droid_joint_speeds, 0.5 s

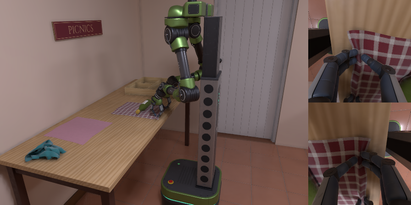R joints -47 -33 120 -33 -62 -123, 264 -99 17, 0 0 -100, -100 0 0, 8, tips 0 -13 145, 12 12 146, -12 12 146. L joints -47 -32 119 -32 -62 -125, 271 91 17, 1 0 -100, 100 -2 1, 8, tips 0 12 145, 12 -13 146, -12 -13 146. Torso joints 708. Base. Camera -307 1659 726, 33 -88 -34, -94 -34 -3

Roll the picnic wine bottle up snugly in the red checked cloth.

[0.04, 0.02, -0.01, 0.02, 0.02, -0.04, 1.00, 0.000, 0.011, 0.000, 0.000, -0.011, 0.000, 0.000, -0.011, 0.000, 0.04, 0.02, -0.01, 0.02, 0.01, -0.04, 1.00, 0.000, -0.012, 0.000, 0.000, 0.011, 0.000, 0.000, 0.011, 0.000, 0.000, 0.000, 0.000, 0.000]
